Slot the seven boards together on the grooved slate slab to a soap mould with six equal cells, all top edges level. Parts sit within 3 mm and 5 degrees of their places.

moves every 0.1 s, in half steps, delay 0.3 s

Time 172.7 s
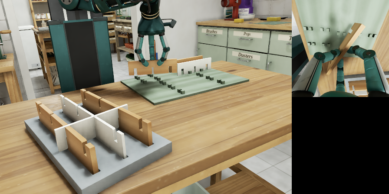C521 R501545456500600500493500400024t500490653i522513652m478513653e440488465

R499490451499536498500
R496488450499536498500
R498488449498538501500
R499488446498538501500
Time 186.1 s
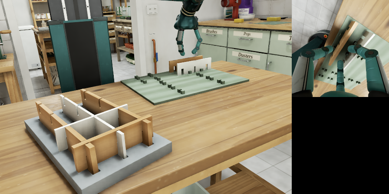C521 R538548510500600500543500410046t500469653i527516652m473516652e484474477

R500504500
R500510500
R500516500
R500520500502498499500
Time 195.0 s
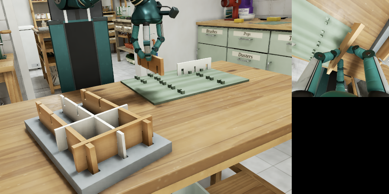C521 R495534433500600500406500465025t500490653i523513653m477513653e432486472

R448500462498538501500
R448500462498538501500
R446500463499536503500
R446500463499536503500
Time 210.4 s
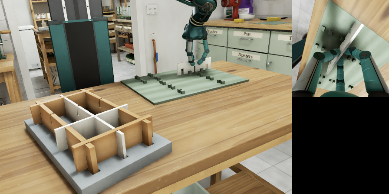C521 R545557497500600500544500410014t500490653i516509652m484509653e497464473

hold
hold
hold
hold
hold
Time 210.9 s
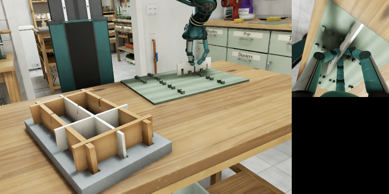C521 R545557497500600500544500410014t500490653i516509653m484509653e497464473

hold
R500498500
R502496499
R501492497
R501486497
R500482500
R501478502
R499478503
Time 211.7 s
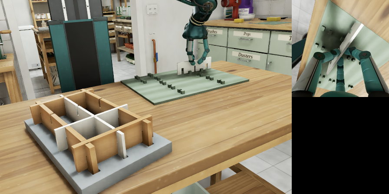C521 R545555497500600500544500410014t500490653i516509653m484509653e495466473

R498480501
hold
R500496500
hold
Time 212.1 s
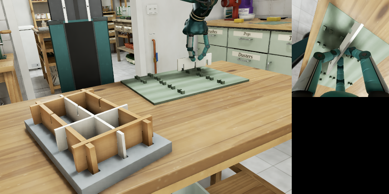C521 R545551497500600500544500410014t500490653i516509653m484509653e492469472

hold
R495490491500506500500
R490480481500514500500
R481474465500522500500
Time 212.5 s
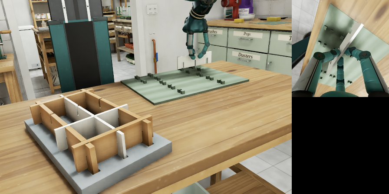C521 R545550497500600500544500410014t500490653i516509653m484509653e492469472

R476474451500528500500
R473476444500534500500
R472478443500536500500
R470482444500536500500
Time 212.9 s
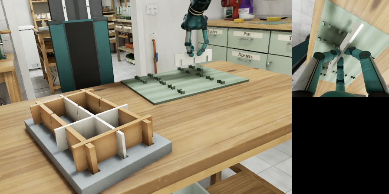C521 R542545490500600500531500405014t500490653i516509653m484509653e482475468

R470488444500534500500
R467490443498534501500
R465490444498536501500
R467490443500536500500
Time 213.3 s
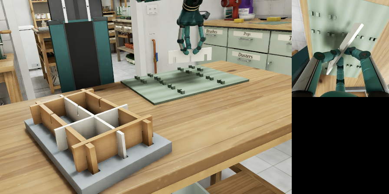C521 R536541478501600501505501400014t500490653i516509653m484509653e470481463

R469492442500536500500
R469492442498536501500
R470494444498536501500
R468494444500536500500
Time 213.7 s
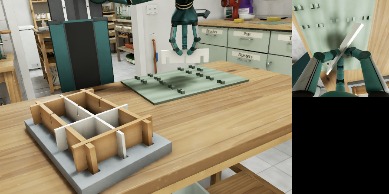C521 R529539466501600501478501402014t500490653i516509653m484509653e460484461

R466494445500536500500
R465494446498536501500
R463494447498536501500
R463496447500536500500
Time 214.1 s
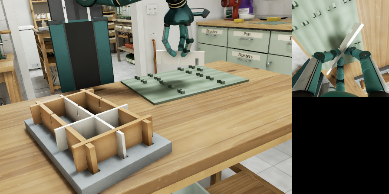C521 R522538454501600501453501412014t500490653i516509653m484509653e452486460

R466498448500536500500
R463496447498536501500
R462494445498536501500
R461494448498536501500
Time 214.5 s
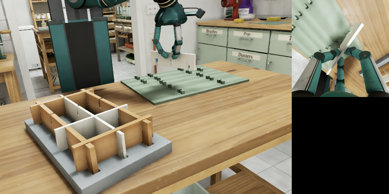C521 R514537442501600501431501427014t500490653i516509653m484509653e445487462

R459496449498536501500
R459498452498536501500
R459496449500536500500
R459494449501536502500
